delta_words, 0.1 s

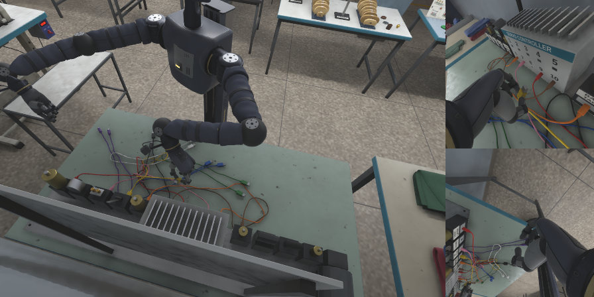R -681 709 621, 84 34 -41, -31 94 15, 10, tips 18 29 107, 18 65 108, 6 43 74, -10 41 66, -22 40 59. L -127 766 372, -14 97 -22, -83 0 56, 5, tips 20 -32 107, 18 -59 108, 7 -45 63, -11 -43 56, -22 -42 51. Base. Camera 862, 4 82 57, 100 -5 0

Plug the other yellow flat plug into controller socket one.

R right 0 open 1t500500499i500501500m500500500r500500500l500500500 L right 0 tipaway 0 close 5t499479486i504518488m500500500r500500500l500500500 B500500500
